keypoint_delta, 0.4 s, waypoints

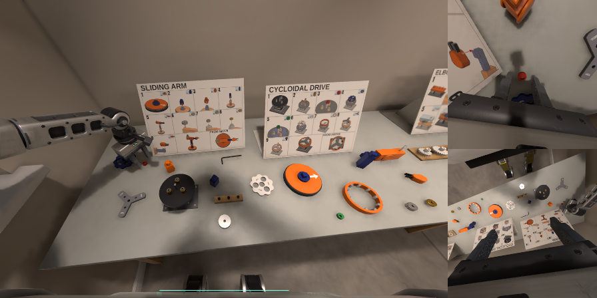R 17 -83 222, 0 100 0, -100 0 0, 110. L -337 495 377, 0 100 0, -49 0 -87, 40. Base. Head 0 49. Camera 530, 0 75 66, 100 0 0

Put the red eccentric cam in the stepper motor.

R500500500 L502520499504501499490501506 B500500500
